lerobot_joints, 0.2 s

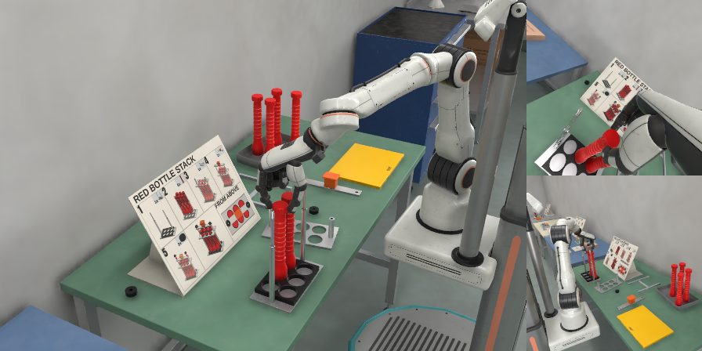R joints -71 8 92 -56 75 49, 347 523 248, 0 0 -100, 98 21 0, 21, tips 21 37 176, 21 95 178, 10 64 89, -14 61 79, -31 59 72. Torso joints 455. Base. Camera -310 1611 1052, 47 -73 -49, -84 -54 0
{"j1.pos": -71.2, "j2.pos": 8.0, "j3.pos": 91.6, "j4.pos": -56.1, "j5.pos": 75.4, "j6.pos": 48.7, "grip.pos": 16, "thumb_x.pos": 21.0, "thumb_y.pos": 37.0, "thumb_z.pos": 176.5, "index_x.pos": 21.3, "index_y.pos": 95.0, "index_z.pos": 178.1, "middle_x.pos": 9.6, "middle_y.pos": 64.0, "middle_z.pos": 89.1, "ring_x.pos": -14.1, "ring_y.pos": 61.1, "ring_z.pos": 79.3, "little_x.pos": -30.8, "little_y.pos": 59.0, "little_z.pos": 72.3, "t1.pos": 455.0, "forward.pos": 0.0, "left.pos": 0.0, "turn_left.pos": 0.0}

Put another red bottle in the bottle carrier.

{"j1.pos": -70.0, "j2.pos": 6.5, "j3.pos": 90.7, "j4.pos": -55.7, "j5.pos": 77.0, "j6.pos": 45.6, "grip.pos": 18, "thumb_x.pos": 21.0, "thumb_y.pos": 32.0, "thumb_z.pos": 176.5, "index_x.pos": 21.3, "index_y.pos": 100.1, "index_z.pos": 178.1, "middle_x.pos": 9.6, "middle_y.pos": 63.0, "middle_z.pos": 92.0, "ring_x.pos": -14.2, "ring_y.pos": 60.3, "ring_z.pos": 81.5, "little_x.pos": -30.5, "little_y.pos": 58.9, "little_z.pos": 73.9, "t1.pos": 455.1, "forward.pos": 0.0, "left.pos": 0.0, "turn_left.pos": 0.0}
